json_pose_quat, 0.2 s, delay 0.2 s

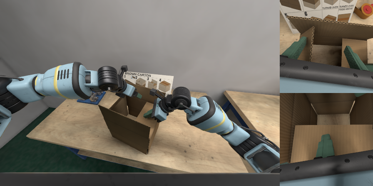R 408 -33 1019, 15 61 -78, 97 -24 0, 0. L 511 45 1087, 52 -34 -78, -55 -83 0, 97. Base. Head 0 41. Camera 115 0 1437, 75 0 -66, 0 -100 0
{"right": {"position": [0.408, -0.033, 1.019], "rotation": [0.207, -0.743, -0.580, -0.262], "gripper": 0.000}, "left": {"position": [0.511, 0.045, 1.087], "rotation": [0.096, 0.905, -0.271, 0.314], "gripper": 0.097}, "base": [0.000, 0.000, 0.000], "head": [0.002, 0.723]}

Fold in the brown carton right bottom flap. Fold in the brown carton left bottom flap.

{"right": {"position": [0.408, -0.033, 1.017], "rotation": [0.207, -0.743, -0.580, -0.261]}, "left": {"position": [0.498, 0.011, 1.053], "rotation": [0.080, 0.918, -0.229, 0.313], "gripper": 0.096}}
